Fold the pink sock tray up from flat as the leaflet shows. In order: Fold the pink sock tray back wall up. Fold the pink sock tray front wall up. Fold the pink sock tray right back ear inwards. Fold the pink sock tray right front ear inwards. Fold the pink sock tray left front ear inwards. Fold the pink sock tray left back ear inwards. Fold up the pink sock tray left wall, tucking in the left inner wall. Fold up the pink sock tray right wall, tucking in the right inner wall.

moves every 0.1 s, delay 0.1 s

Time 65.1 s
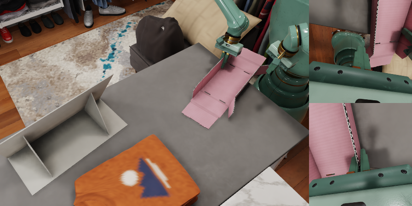C551 R576726488480595477422499563003e552635555 L616703457488598517444479580000e658643389

hold
hold
hold
hold
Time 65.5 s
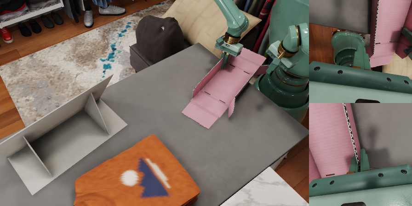C551 R576726488480595477422499563002e552636555 L616704457487598517444479580000e658644388

R497500502499497501500
R493500502499495501500
R490499502500493500500
R489499502500491500500e500497496
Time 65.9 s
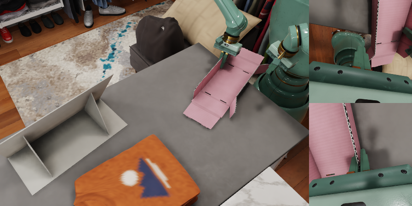C551 R574726488481595475419499559002e552635557 L616704457487598517444479580000e658644388

R487499502500490500500e500501499
R486500502500489500500e500505500
R484500500499488501500e499506500
R485501499499487501500e499507497 L500501502
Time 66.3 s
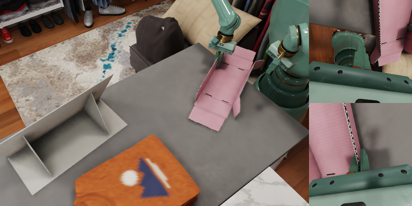C551 R569725487485595473411499546002e553636563 L616703457487598517444479580000e658644388

R484502498500486500500e498506495
R482501497500486500500
R483502498499485501500e498502489
R482500496499484501500e498503488
